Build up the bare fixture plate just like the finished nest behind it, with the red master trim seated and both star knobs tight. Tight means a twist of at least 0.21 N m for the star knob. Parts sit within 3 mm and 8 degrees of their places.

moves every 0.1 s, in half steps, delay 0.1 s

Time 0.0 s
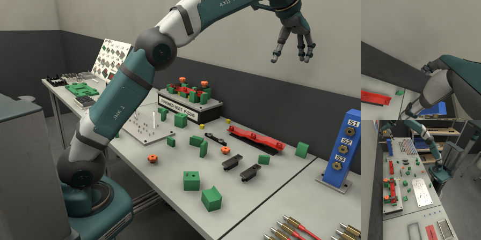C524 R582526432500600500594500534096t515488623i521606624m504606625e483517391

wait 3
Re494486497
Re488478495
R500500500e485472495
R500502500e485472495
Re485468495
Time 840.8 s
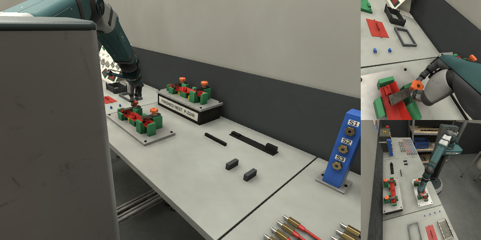C524 R448592505487599504530500595011t516529624i518566625m506545563e440495399

R500494500505512509500
R501494502504512507500
R501492502502512508500
R501494502502512508500
R500494500505512509500
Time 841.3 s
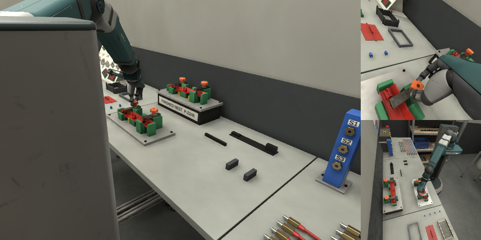C524 R448592505480598508539501592011t517529624i518566625m506545563e440494398

R500494500505512509500
R502494499504510507500
R502494499504510507500
R502494499505510509500
R502494499504510507500
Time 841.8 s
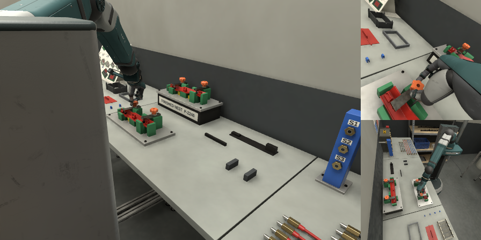C524 R448592505476596513546500589011t517530624i519566626m506545563e441493398

R503494501503508505500t513530487i502470487
hold
hold
Ri504473489
hold
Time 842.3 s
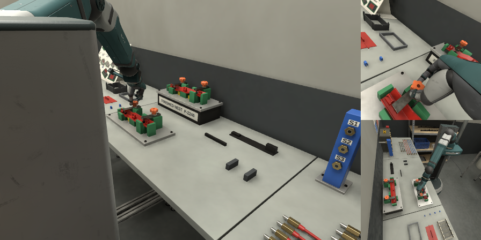C524 R448592505474595515549500587011t519529624i515566625m506545563e441493398

hold
R500500500500500500500
hold
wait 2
R502496499t506519494i502483495
R504494500499504503500t501503499i500497499
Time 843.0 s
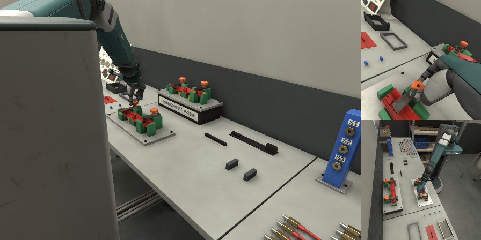C524 R448592505474595515548499587011t519529624i515566625m506545563e441493398

R504494500t500498500i500502500
Rt501497500i500504500
R502494499t500492500i500507500m500500502
R502492499t498486500i500512500m500499506
R500476500t497489500i500508500m500500506
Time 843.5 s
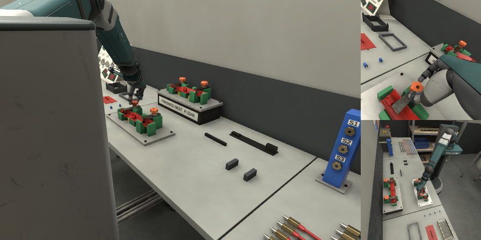C524 R448590505473595515550500587024t518520624i515575625m506544565e441492398

R500456500t498495500i501503500m500500506
R500432496t498499500i501500500m500500506
R499420487499498498500t499497500i500503500
R499426462500494496500
R498444437498492492500t500495500i500505500
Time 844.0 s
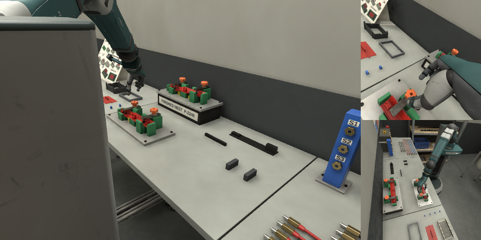C524 R448574502474595515549499587034t515513624i515581625m506544574e440480392

R497464419495490491500t500496500i500505500
R497478411494490490500t500495500i500505500
R500484408494488490500t500495500i500505500
R503484406494488490500t500495500i500505500
R503484408494490490500t500494500i500506500
